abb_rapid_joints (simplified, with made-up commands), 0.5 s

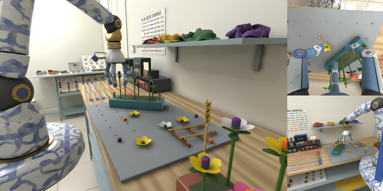R joints -45 11 -17 107 3 63 -38, 408 195 171, 0 -1 -100, 44 90 -1, 61, tips 0 -39 146, 33 19 146, -33 19 147. Torso joints 537. Base. Camera 222 -549 323, 38 88 -28, 92 -40 -3
MoveAbsJ [-44.8,11.1,-17.5,107.3,3.5,62.6,-38.0], v10, fine, tool0;
g_MoveTo 61.1;
Set_thumb [0.0,-38.5,146.3];
Set_index [33.4,19.5,146.1];
Set_middle [-33.2,19.5,146.5];
Set_torso [537.2];
Set_base [0.0,0.0,0.0];

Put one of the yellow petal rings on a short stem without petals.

MoveAbsJ [-37.3,19.7,-19.2,109.3,7.8,52.8,-68.8], v200, fine, tool0;
g_MoveTo 61.2;
Set_thumb [0.0,-38.6,146.2];
Set_index [33.5,19.7,146.1];
Set_middle [-33.4,19.5,146.5];
Set_base [-0.1,-0.2,0.0];
